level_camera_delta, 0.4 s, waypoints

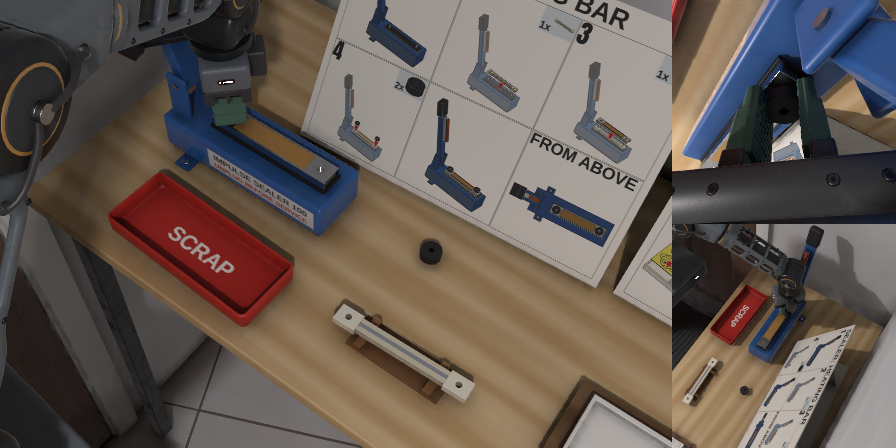R -114 721 688, 0 100 1, -17 -1 99, 23. Camera 815, 2 81 58, 100 -2 0

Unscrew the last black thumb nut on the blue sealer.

R499500499500566501515
